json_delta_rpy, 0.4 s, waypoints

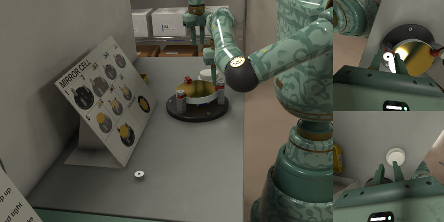R 383 -336 158, 0 1 -100, -96 -27 0, 24. L 347 -30 104, 0 1 -100, 100 1 0, 34. Base. Camera 553 1042 587, -1 -88 -48, -100 5 -8

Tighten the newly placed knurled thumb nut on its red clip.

{"right": {"position": {"x": 0.0, "y": -0.1, "z": 0.0}}, "left": {"position": {"x": -0.3, "y": 0.4, "z": 0.6}, "rotation": {"roll": -0.3, "pitch": 0.0, "yaw": 51.9}}, "base": {"forward": 0.0, "left": -0.1, "turn_left": 0.0}}
